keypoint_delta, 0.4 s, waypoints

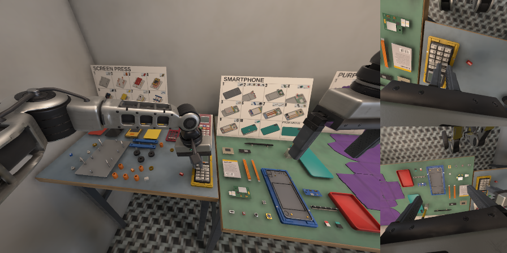R 269 191 171, 0 100 0, -100 0 -3, 110. L 28 395 289, 17 98 -2, -98 17 11, 12. Base. Camera 441, 0 60 80, 100 0 0

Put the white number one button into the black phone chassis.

R500500500 L501509500506500499495502501 B500500500
